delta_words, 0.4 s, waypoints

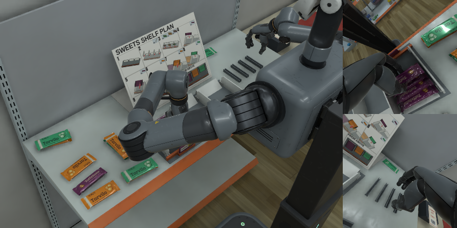R 395 1040 1382, 0 100 0, -66 0 75, 42, tips 17 17 124, 26 76 125, 6 76 125, -13 40 67. L 36 1133 1006, -33 87 36, -58 -49 65, 29, tips 17 -24 123, 26 -69 125, 6 -69 125, -14 -43 56. Base. Camera 1194, 2 73 69, 100 -3 0

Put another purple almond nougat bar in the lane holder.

R right 0 open 1t500500500i501500500m500500500r500500499 L right 2 down 24 tipaway 0 close 15t501485496i499507499m500507498r500500500 B500500500
